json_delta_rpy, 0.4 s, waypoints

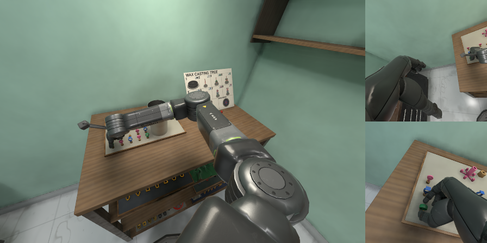R 596 -151 43, 13 31 -94, 86 -51 -5, 10, tips 15 29 124, 16 64 125, 7 44 74, -10 40 66, -21 39 59. L 368 51 510, 0 1 -100, -100 0 0, 96, tips 15 12 123, 21 -106 124, 4 -106 125, -13 -107 122, -28 -104 102. Head -49 37. Camera 97 -67 530, 48 -60 -64, -75 -66 6

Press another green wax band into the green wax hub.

{"right": {"position": {"x": 0.0, "y": -0.5, "z": -4.3}, "rotation": {"roll": 0.1, "pitch": -0.2, "yaw": 0.2}, "grip": 0.07, "thumb": {"thumb_x": 0.0, "thumb_y": 3.0, "thumb_z": 0.0}, "index": {"index_x": 0.0, "index_y": -2.0, "index_z": 0.0}, "middle": {"middle_x": 0.0, "middle_y": -0.1, "middle_z": 0.0}, "ring": {"ring_x": 0.0, "ring_y": 0.0, "ring_z": 0.1}, "little": {"little_x": 0.7, "little_y": 0.2, "little_z": 0.1}}, "left": {"position": {"x": -0.5, "y": -0.3, "z": 0.3}, "rotation": {"roll": 0.0, "pitch": -0.1, "yaw": 0.0}}}
